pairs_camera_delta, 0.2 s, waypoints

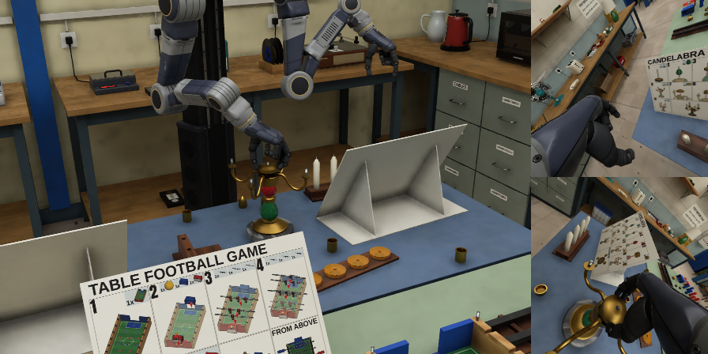R 10 -33 1617, 3 92 39, 99 -8 10, 49, tips 15 12 124, 24 76 126, 7 76 125, -10 43 56, -22 42 51. L 375 -338 1918, 3 92 38, -96 -8 28, 43, tips 15 -7 124, 15 -87 126, 6 -44 74, -10 -40 66, -21 -39 60. Base. Camera 811, -3 -92 -39

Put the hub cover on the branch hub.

R: position x=-1 y=+4 z=+2 grip=-15 thumb thumb_x=+1 thumb_y=+22 thumb_z=-4 index index_x=-1 index_y=-10 index_z=-1 middle middle_x=+0 middle_y=-10 middle_z=-3 ring ring_x=+0 ring_y=-1 ring_z=+0 little little_x=+1 little_y=-1 little_z=+0 | L: position x=+0 y=+0 z=+0 rotation rx=+0.0 ry=+0.0 rz=-0.1 thumb thumb_x=+0 thumb_y=+0 thumb_z=+0 index index_x=+0 index_y=+0 index_z=+0 middle middle_x=+0 middle_y=+0 middle_z=+0 ring ring_x=+0 ring_y=+0 ring_z=+0 little little_x=+0 little_y=+0 little_z=+0 | base forward=+0 left=+0 turn_left=+0.0
